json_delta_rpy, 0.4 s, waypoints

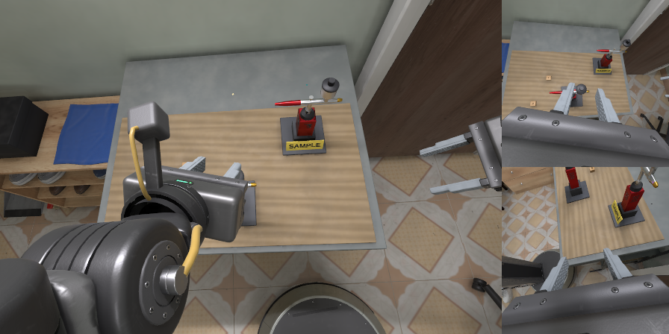R 499 -194 194, 10 66 -74, 99 -14 0, 66. L 517 189 358, 60 -23 -77, -37 -93 -1, 40. Camera 386 139 683, 36 1 -93, -17 -98 -8

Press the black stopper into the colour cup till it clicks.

{"done": true}
